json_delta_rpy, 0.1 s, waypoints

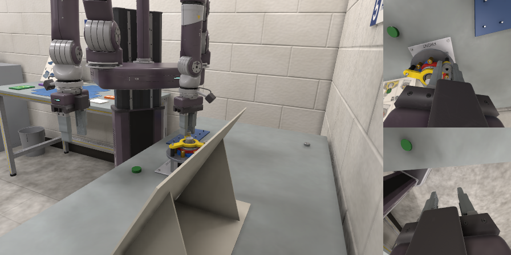R 295 -327 147, 0 0 -100, 70 -72 0, 50. L 305 34 115, 0 0 -100, -24 97 0, 25. Base. Camera 1067 -377 409, -83 47 -31, 48 88 4

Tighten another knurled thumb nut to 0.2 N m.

{"right": {"position": {"x": 0.0, "y": 0.1, "z": -0.1}}, "left": {"position": {"x": 1.3, "y": -1.9, "z": 0.4}, "rotation": {"roll": -0.2, "pitch": -0.4, "yaw": -0.9}, "grip": 0.00}, "base": {"forward": 0.4, "left": 0.4, "turn_left": 0.0}}
